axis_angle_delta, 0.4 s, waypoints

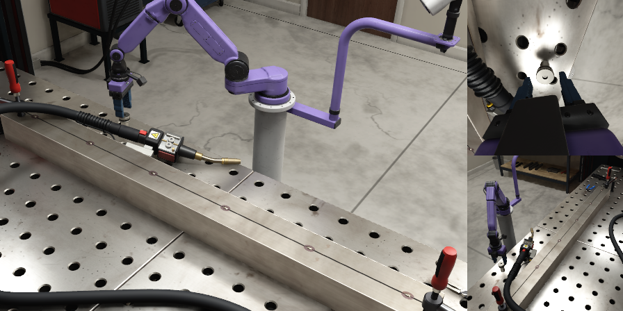R 334 -401 94, 0 0 -100, -94 -35 0, 56. Camera 1599 945 1186, -67 -46 -58, -58 82 2

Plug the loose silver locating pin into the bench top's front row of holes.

position: 0.0 0.0 -3.2; rotation: -0.80 -0.60 -0.07 0.1
